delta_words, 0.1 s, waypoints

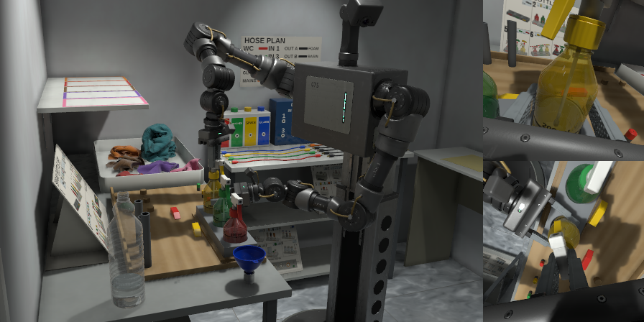R -82 466 1530, 1 100 0, -58 0 -81, 14. L -82 591 1530, -99 14 -6, -6 0 100, 71. Base. Camera 695, 1 29 96, 100 -2 0

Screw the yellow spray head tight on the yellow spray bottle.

R down 4 away 1 tipaway 1 cw 27 close 13 L up 1 tipaway 0 close 4 B499500500
